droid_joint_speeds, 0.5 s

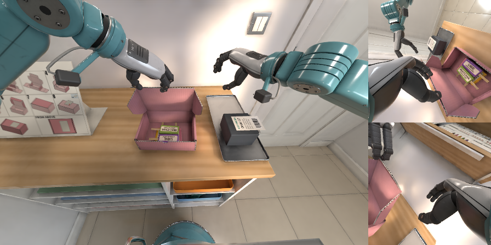R joints 86 60 -61 130 44 -54 52, 537 -142 253, 51 28 -82, 72 39 58, 47, tips 15 16 124, 21 78 125, 4 78 126. L joints 100 35 -60 116 82 -83 -18, 482 76 260, 51 14 -85, -7 99 12, 48, tips 16 -14 124, 22 -77 125, 4 -78 125. Torso joints 257. Base. Camera 166 -3 450, 67 -3 -74, -4 -100 0

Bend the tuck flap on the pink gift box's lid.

[-0.02, 0.00, -0.01, 0.01, -0.02, 0.01, 0.01, 0.51, 0.000, 0.000, 0.000, 0.000, 0.000, 0.000, 0.000, 0.000, 0.000, -0.26, 0.17, -0.18, 0.41, -0.65, 0.28, 0.11, 0.50, 0.000, 0.001, 0.002, 0.000, 0.000, 0.000, 0.000, -0.002, 0.001, 0.006, 0.000, 0.000, 0.000]
